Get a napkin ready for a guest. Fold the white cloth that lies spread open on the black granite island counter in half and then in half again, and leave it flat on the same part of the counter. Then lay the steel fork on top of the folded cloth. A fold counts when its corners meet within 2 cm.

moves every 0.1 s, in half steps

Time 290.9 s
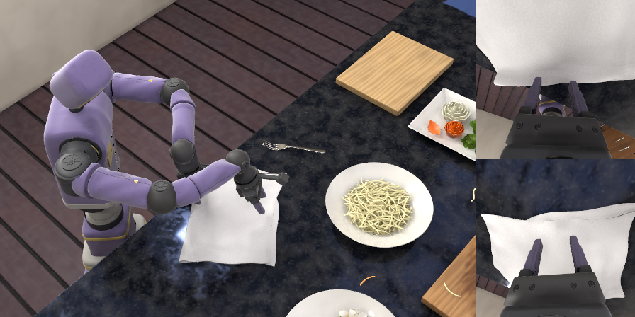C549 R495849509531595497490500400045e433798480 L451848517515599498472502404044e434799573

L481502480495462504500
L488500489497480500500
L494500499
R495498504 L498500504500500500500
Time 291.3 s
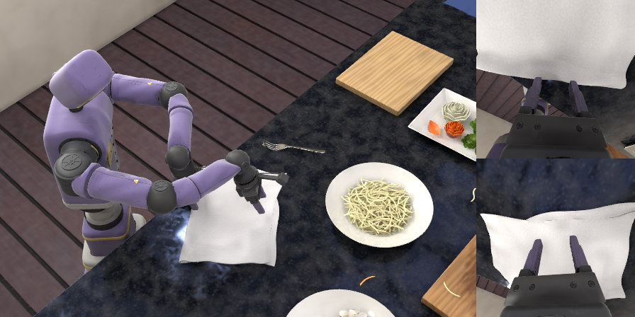C549 R495850509531595497490500400045e433798480 L448849514515599499490500401044e433799570

hold
L497498503
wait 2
R496498501
R494498499
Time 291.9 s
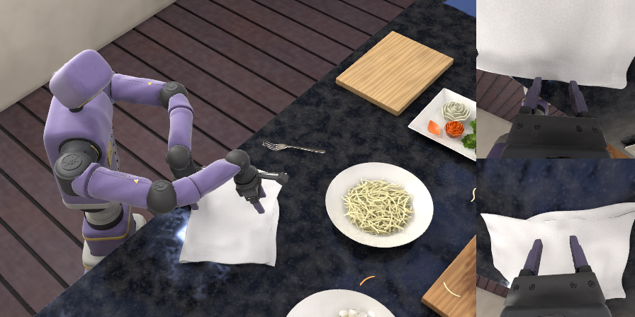C549 R495850509531595497490500400045e433798480 L448849514514599499490500401044e433799570

hold
hold
hold
R501514502500500503500 L504516502500498503500
R504530502501500507500 L510536502499498506500
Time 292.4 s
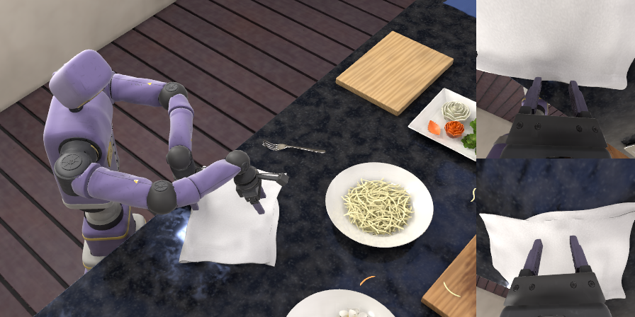C549 R495851509530595497490500400045e433799481 L449850514513599499491500400044e433800570

R504536502 L508544501501500504500
R501536502501498502500 L503542500
R497532503 L498536501500500500500
R494526502 L495528504
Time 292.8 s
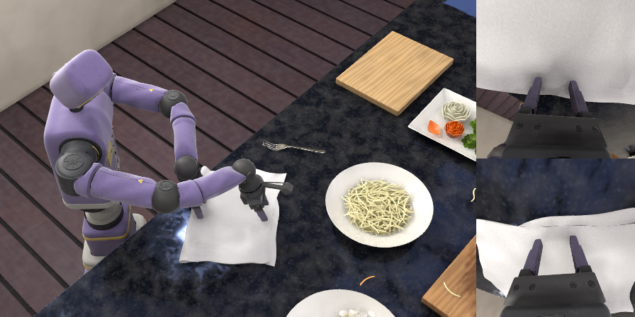C549 R496860509527596498491501400045e434803484 L451860513511599500491501400044e432806568

R494520502 L495520504
R494512502 L497512503
R496506501 L497506503
L497504503
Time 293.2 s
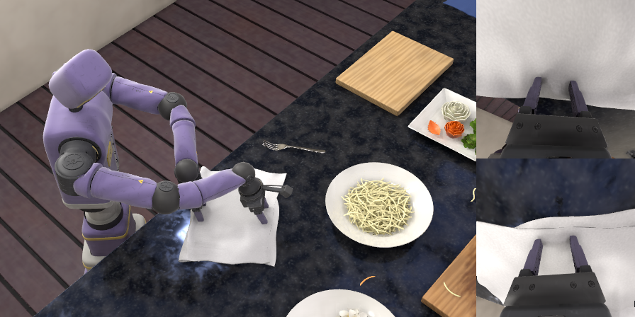C549 R496862509528596498491500400045e434805485 L451863514511599499491500400044e432807568

hold
hold
hold
R496504501501500502490 L497504503503500500490
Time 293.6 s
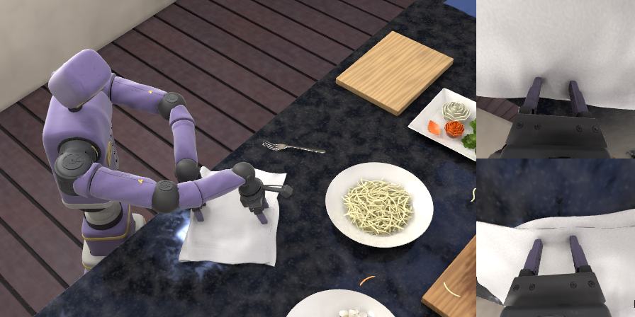C549 R496862509528596498491500400045e434805485 L451863514511599499491500400044e432807568

R497506505 L498506507
R496506508500500500490 L498506510500500500490
R496506511500500500490 L499506511500500500490
R496506511502500499490 L500506513503500500490
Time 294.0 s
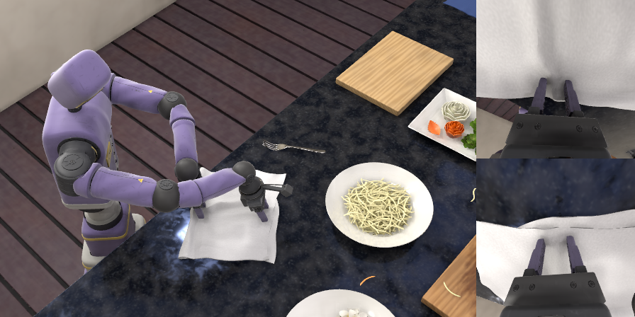C549 R496862510528596498491500400035e434805486 L451863514511599499490500400026e432807569

R496506511502500499490 L499506514503500500490
R496506511501500502490 L499506514502500499490
R497506513501500502490 L499506514
R497506513 L500506513
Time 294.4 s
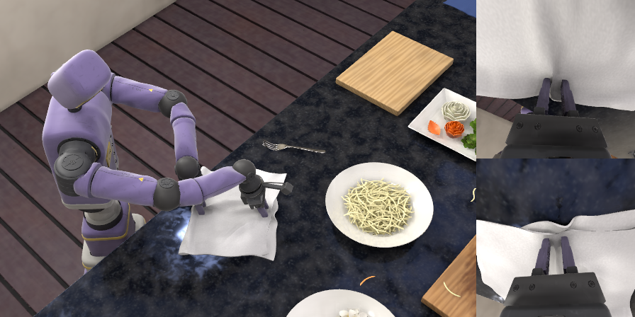C549 R496862512528596498491501400018e434805488 L451863516511599499490500400017e432807571

R496506508500500500497
L498506507
hold
L497506505501498502500
hold
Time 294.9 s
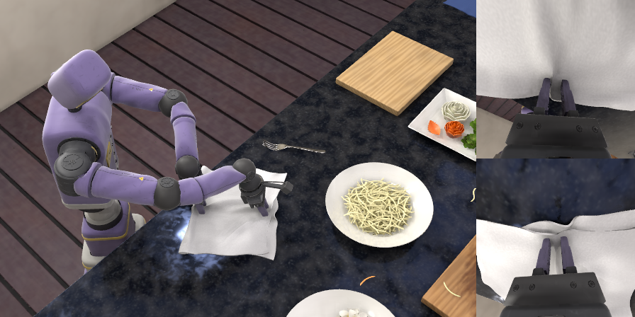C549 R497862512528596498491500400017e435805488 L451863517511599499491500400017e432807571

hold
R497506505500500500492 L498506507502500499491
R496506508 L499506508
R496506508 L498506510
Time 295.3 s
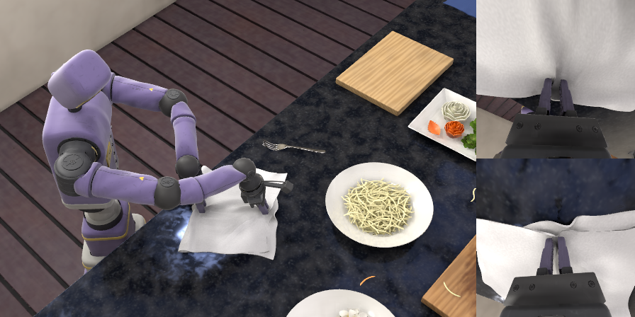C549 R497862513528596498491500400008e435805489 L451863517511599499491500400011e433807572

R495506507 L498506510501500502494
R495506507501500502495 L498506510501500502495
R495506507
R497504505500500500500 L498504507502500499495
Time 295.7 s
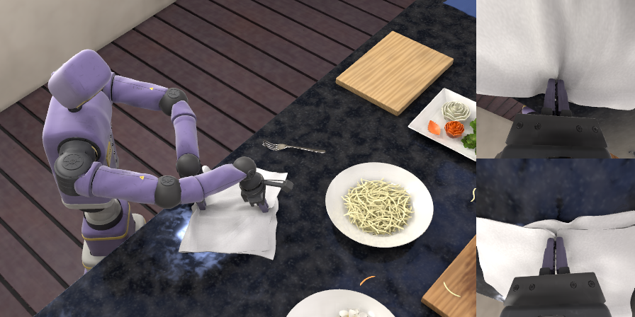C549 R497862514527596498491501400003e435805489 L451863518510599500491501400003e433807572

R495502504 L498502507
R495500504 L497500505500500500500
R497496503 L497496503
hold
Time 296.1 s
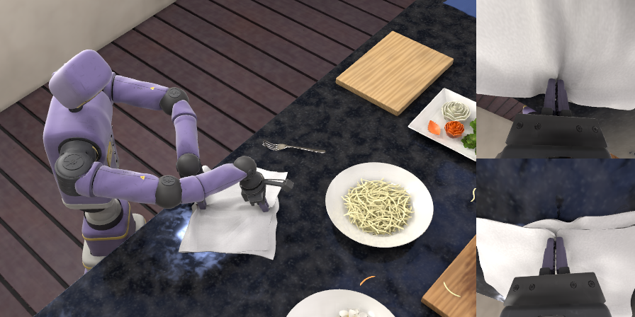C549 R497862514527596498491500400003e435805489 L451863519511599500491501400002e433807573

R493498501
L494498502
hold
hold
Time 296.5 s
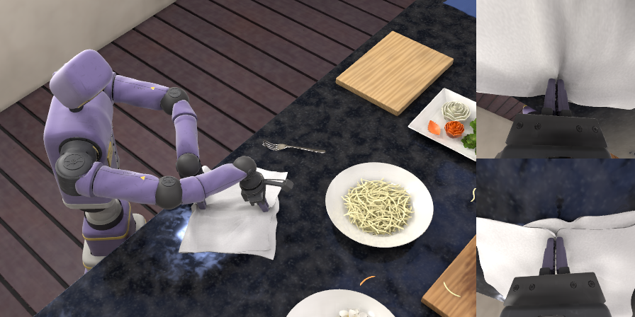C549 R497862514527596498491501400003e435805489 L451862519511599500491501400002e433807573

hold
R494502502 L497502503
R496506501499500498515 L497506503498500501514
R495504497497500500512 L496504498500500500513
R495504494498500501516 L496504495500500500518
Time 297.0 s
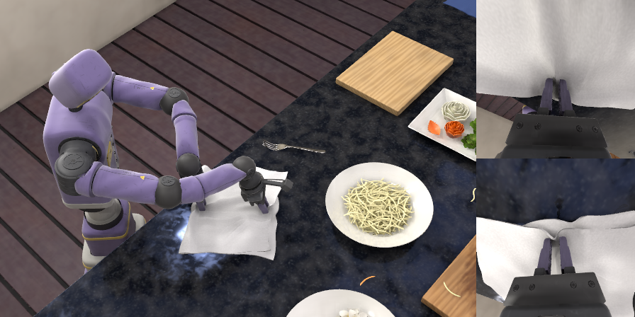C549 R497862514528596497491500400017e435805489 L451863518510599500491501400015e433807573

R495504491 L498504494
R495504491500500500514 L499504493500500500514
R495504491 L498504491
R495504491500500500508 L496504493499500498508
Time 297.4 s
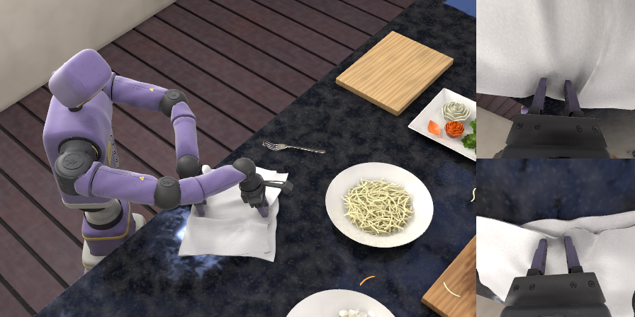C549 R496862512528596497491500400028e434805488 L451863517510599500491501400028e432808571

R495504491 L496504493
R495504491500500500508 L496504493500500500509
R494504489 L496504493
R494504489500500500504 L496504493500500500504
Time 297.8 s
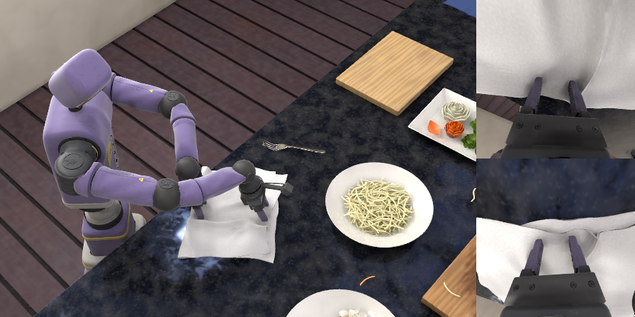C549 R496862511528596498491500400042e434805486 L451863515510599499490500400042e432808569

R495504491 L498504491
R495504491 L498504491
R495500494 L496500495
R497490497 L496490498
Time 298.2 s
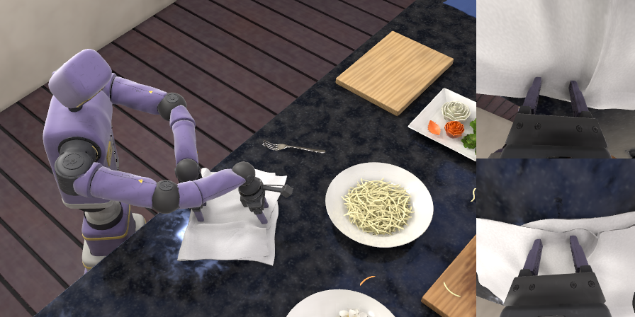C549 R496862509528596498491500400045e434805485 L451863514510599499490500400046e432808568

R504460499 L497460500
R510436502 L497436503e505464506
R505452503 L494454505e504470502
L495484504
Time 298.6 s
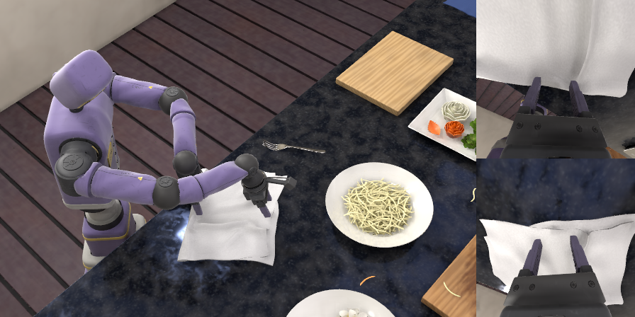C549 R499853509528596498491500400046e434801486 L450853513511599499490500400046e433802569

R496496501
hold
hold
R503498487499500498489 L515492531499502496492
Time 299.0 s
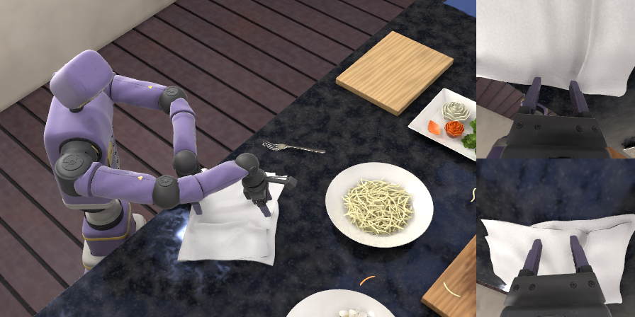C549 R499853509528596498491500400046e434800486 L451853513510599499491500400046e433802568

R511500473497500497474 L537488560498506491482
R514502470499500496500 L552490569498508488500
R513502471499500496483 L562492568498510488474
R508504481499502496500 L571496561500510487500
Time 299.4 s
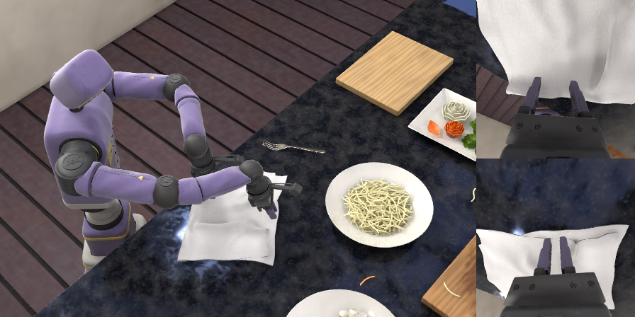C549 R503853502530595497491500400012e435801486 L462851527518598497485500401046e434801581

R502506493499500496497 L578500550499510486468
R499508498499500496500 L581506542497510484500
R497512500499500496500 L583512538497510484474
R497514500499500496500 L580516530497510487500
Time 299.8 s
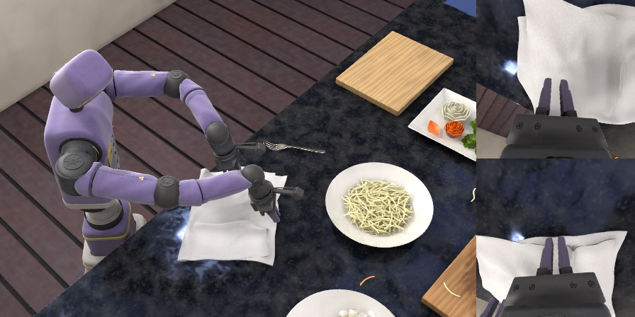C549 R504856501533594496491499400008e435803487 L481853536528596493477500403009e434802585

R496518501 L570520522497508490500
R494522502 L550530513498504491500
R494522502502500499503 L529534507
R491518502502500499503 L511528501
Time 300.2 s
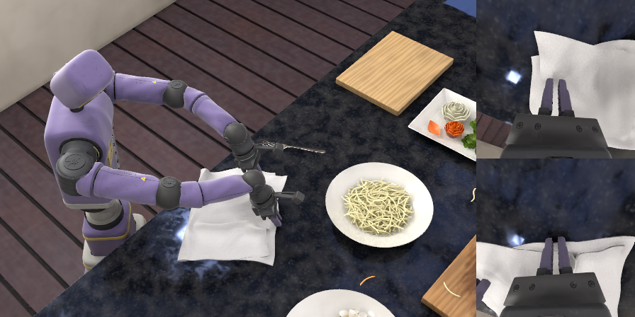C549 R505861501534594497491500400008e435806489 L494859540532594491473500404008e434807579

R490512500499500498503 L500522500500500497503
R490504500499500498503 L497512505500500497503
R490504500498500501495 L495502509499500498503
R491506502498500501495 L496502514500500500496
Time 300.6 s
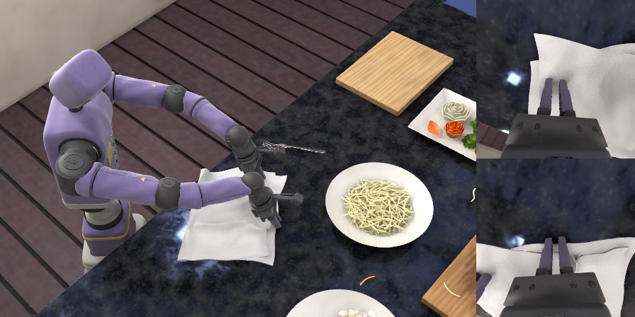C549 R505862501534594496491500400004e435807489 L495862540533594491473500404011e433808577

L496502514
R493504501501500502506
L495502504498500501505
R491504502
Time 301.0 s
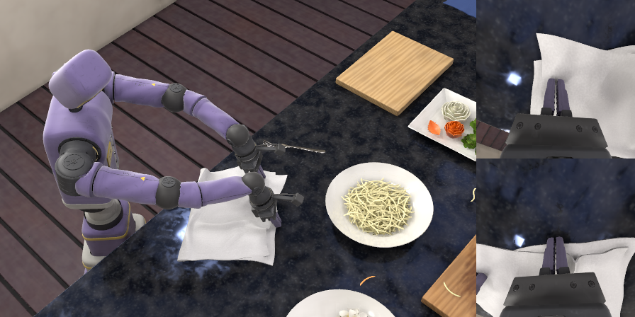C549 R505862501534594497491500400002e435807490 L495862542533594490473500404003e433809578

hold
hold
hold
R492478499 L494504502
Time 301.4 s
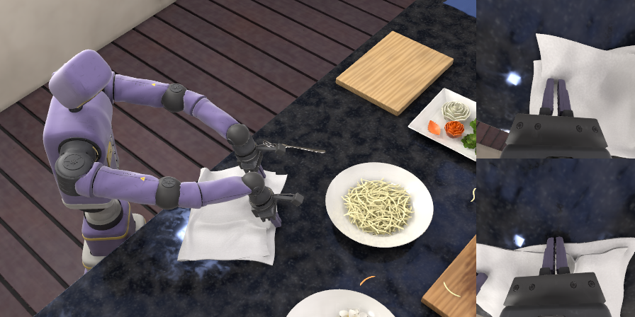C549 R505862501534594497491500400004e435807490 L495862542533594490473499404006e433809578

R488456492
R475464461500500503500 L493506504
R461486431501500507500
R458496421500500510500
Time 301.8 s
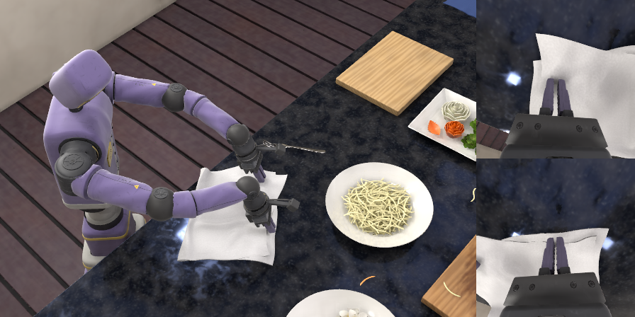C549 R500856490531595497491500400004e432803478 L495862542533594490473500404006e433809579

R464500426499500508500
R474512444
R483524464498500504500
R490526482497500503500
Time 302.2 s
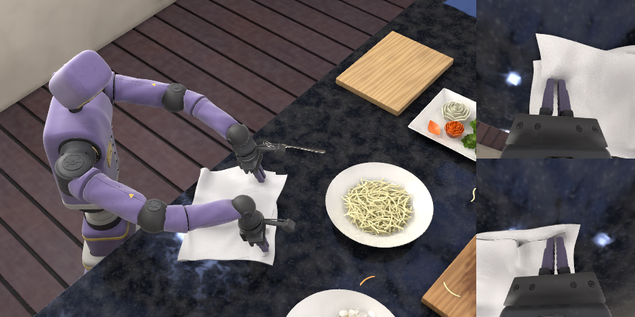C549 R496860478527596496491499400004e428804470 L495862542533594490473500404006e433809579

R494522492
R495512494
R495502491
R494502484
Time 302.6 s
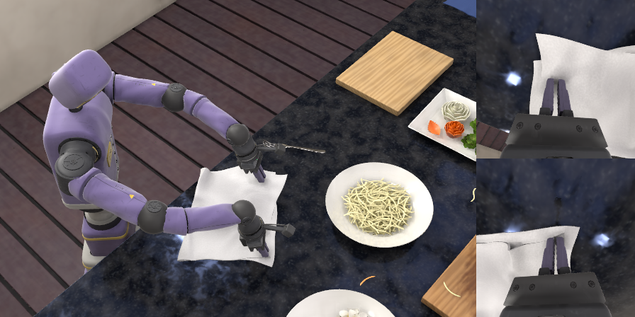C549 R495862476527596496491498400004e428805470 L495862542533594490473499404006e433809579

R493502479
R493502479
R493502479
R494502484
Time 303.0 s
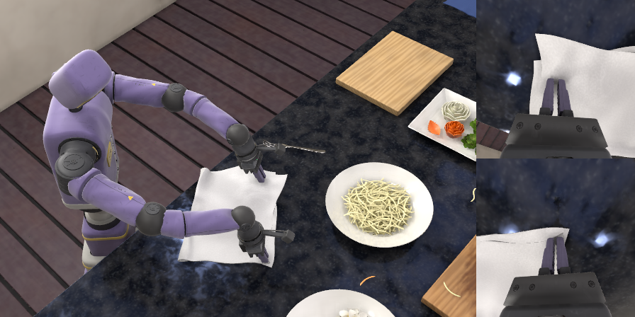C549 R495862472527596496491499400004e427805469 L495862542533594490473499404006e433809578

R495500491
R495494497
R493482501499500498516
R483454517500500500500
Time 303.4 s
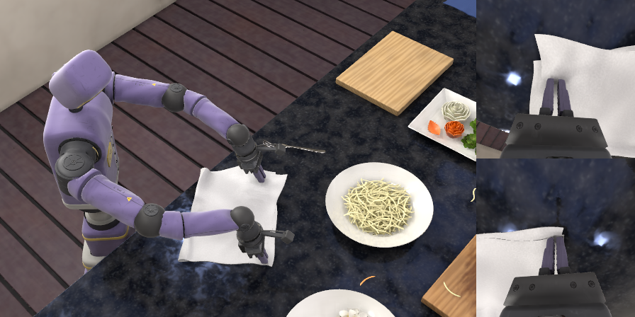C549 R494859471528596496491498400007e426805468 L495862542533594490473500404006e433809579

R475434529503500500500
R481454521
R491484508
R495496504
hold
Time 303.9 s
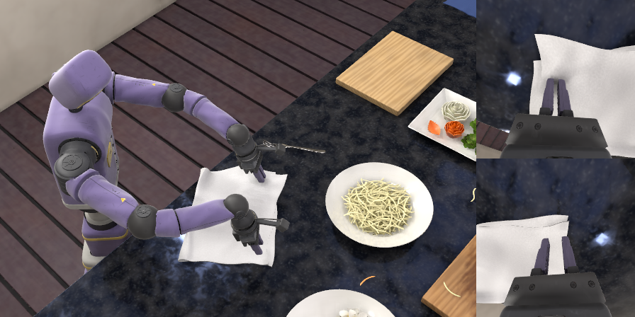C549 R492852475527596497491500400020e424800464 L495862542533594490473500404006e433809579

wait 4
R497498503
hold
hold
R498496510500500500508 L494480502500500500507
R499494521500500500521 L489458499501498502525
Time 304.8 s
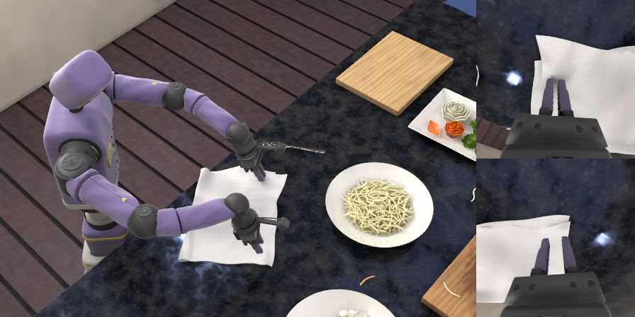C549 R492852476527596497491500400020e424800464 L495859542533594490473500404014e433808579

R500496541 L463456484501490507500e506468501
R502498556500500503524 L436466467503480513522
R502498556501498504500 L422476458504478515500
R503500554503498503508e524496542 L416486452504480515510
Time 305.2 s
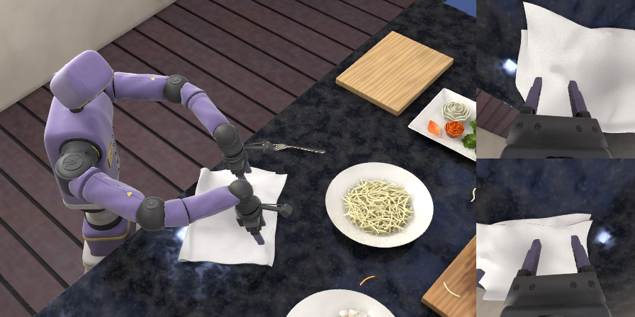C549 R494852487525597498492500400056e427800469 L482853534526597497486500401049e434802580

R505500556 L415494451502484512500
R506500560500500500504 L415498451501492507506
R504502564 L415502451501496504500
R505506566500500500504 L416506452500498503505
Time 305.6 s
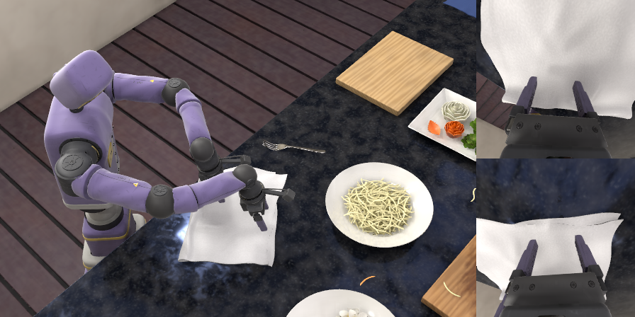C549 R496852500524597498492500400065e432799478 L464853523522598499492501400063e434801576

R505510563 L421510454
R503514557500500500503 L427514459498500501504
R500526541 L447526471e496510473
R498536523 L469536484e495516481
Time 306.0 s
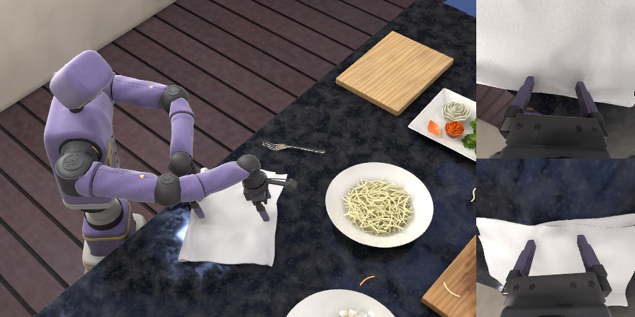C549 R498858511524597498492500400068e435802488 L451858515522598499493501400068e433803571

R496536511 L485536494
R495528504 L493530501
R493516501 L497516503
hold
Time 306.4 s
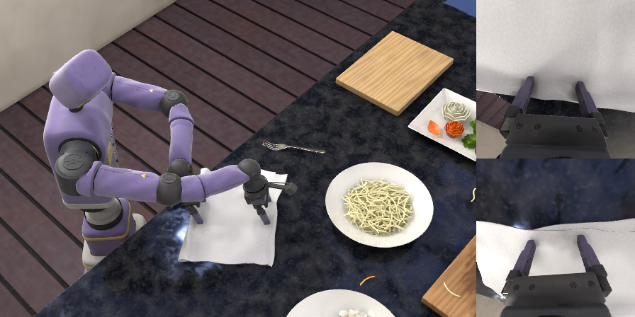C549 R498862511524597498492500400068e435805491 L450863514521598498493500400068e432807570

hold
hold
R494506499 L498504501
R494506499498500501490 L498506501498500501490
R493506495498500501490 L497506497498500501490
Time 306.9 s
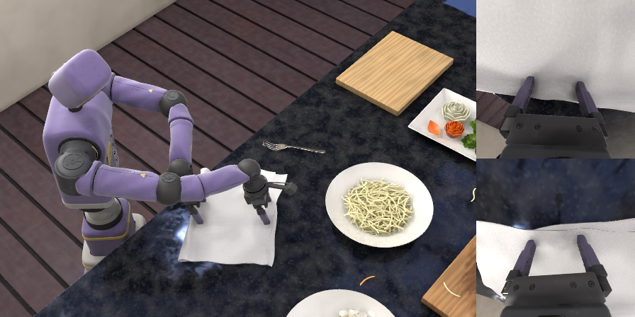C549 R498862511524597498492500400068e435805492 L451863514521598498493500400068e432807570

R492506491500500500490 L496506493500500500490
R494506487500500500490 L497506490500502500490
R494506484498500501490 L498506488498502501490
R493506485498500501490 L498506488498500501490
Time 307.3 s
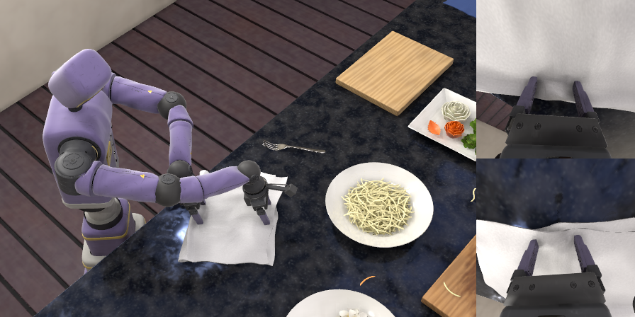C549 R498862510524597498492500400055e435805490 L450863512521598498492500400053e432807568

R494506487500500500490 L497506487499500498490
R494506487500500500490 L497506487499500498490
R494506484498500501490 L497506490500500500490
R496506485498500501490 L497506490498500501490
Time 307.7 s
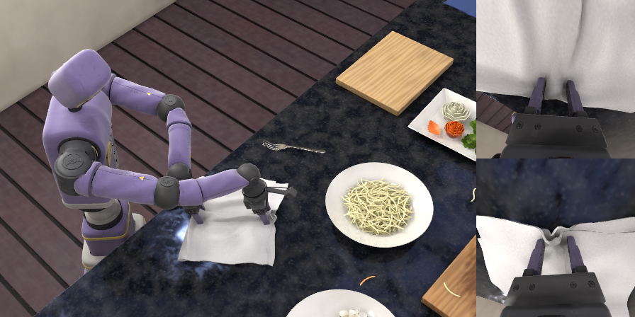C549 R498862507524597498492500400036e435805488 L450863510521598498492500400034e431807565

R494506487500500500490 L497506490498500501490
R494506487499500498490 L495506488500500500490
R494506487499500498490 L495506488500500500490
R494506487500500500490 L497506490500500500490
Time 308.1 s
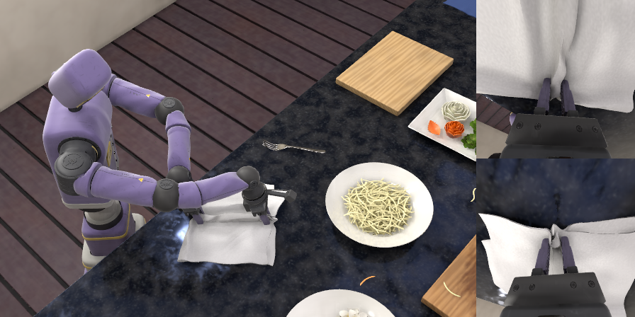C549 R497862505525597498492500400018e434805486 L450863507521598498492500400016e430807563

R494506489498500501491 L496506493500500500492
R495506494498500501492 L496506495498500501494
R496506495500500500493 L496506498498500501495
R496506495500500500494 L497506500500500500495
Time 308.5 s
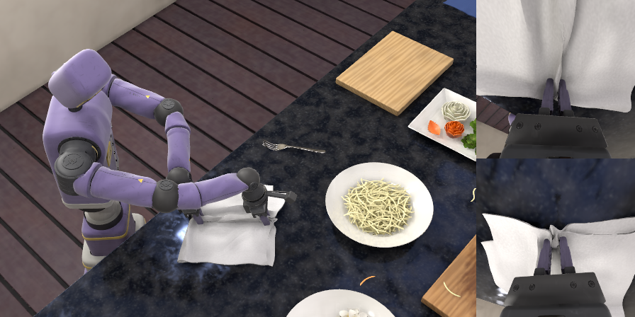C549 R497862504524597498493500400013e434805485 L450863506521598498492499400007e430808562

R495506497498500501494
R495506497498500501494
hold
hold
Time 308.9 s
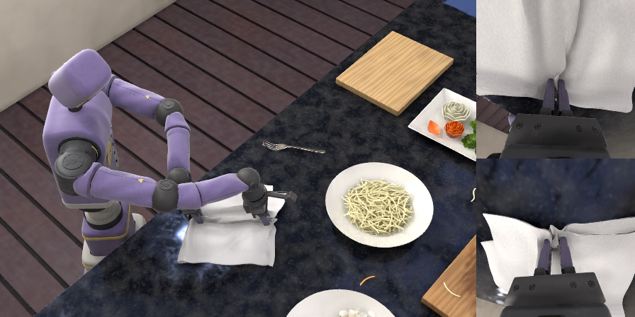C549 R497862504524597498493500400013e434805486 L450863506521598498492500400005e430807561

L497506500500500500490
hold
hold
R496498498 L496496501
R496486501 L495486504
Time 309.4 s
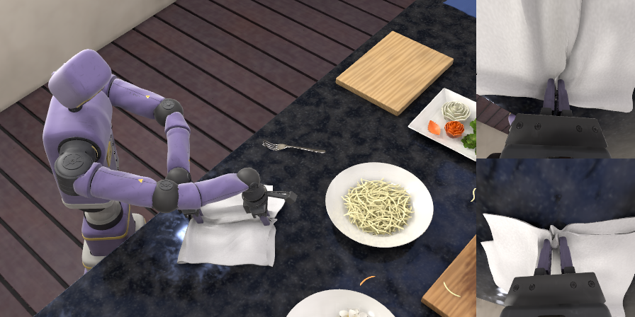C549 R497862504524597498493499400013e434805486 L450862506521598498492500400004e430807562

R496470501 L498472507
R494460502500502497500 L496460511500502500500
R494458505502504499495 L497458513500504500500
R497458505500506500500 L499460514500506500500
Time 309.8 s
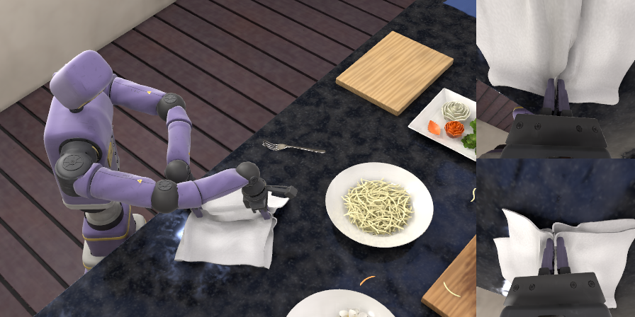C549 R498855504524597498491500400004e434801484 L450855508521598498490500400004e431804564

R498464504498506501500 L502466512500506500500
R497472503500506500500 L500474510500504500500
R496484501 L498484507
hold
